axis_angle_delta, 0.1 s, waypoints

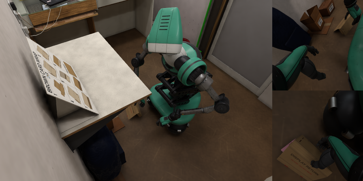R 320 -227 93, 48 -5 -88, -87 10 -48, 60, tips 15 10 124, 21 85 125, 4 84 125, -13 85 121, -27 87 109. L 304 201 301, -6 6 -100, -82 57 8, 79, tips 15 0 124, 24 -94 125, 6 -94 125, -10 -40 66, -22 -39 60. Base. Camera 902 753 1694, -32 -56 -77, -86 50 -1

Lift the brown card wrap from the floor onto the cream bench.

right position: -0.8 1.5 0.0; rotation: -0.03 0.01 1.00 1.0; gripper: 6.0; thumb: 0.0 -0.1 0.0; index: 0.0 0.0 0.0; middle: 0.0 0.0 0.0; ring: 0.0 0.0 0.0; little: 0.0 0.0 0.0
left position: 0.0 0.1 -0.1; rotation: -0.38 0.61 0.70 0.4; gripper: 7.9; thumb: 0.0 0.0 0.0; index: 0.0 0.1 0.0; middle: 0.0 0.0 -0.1; ring: 0.0 0.0 0.0; little: 0.1 0.1 0.0
base: 1.3 -0.9 -1.2
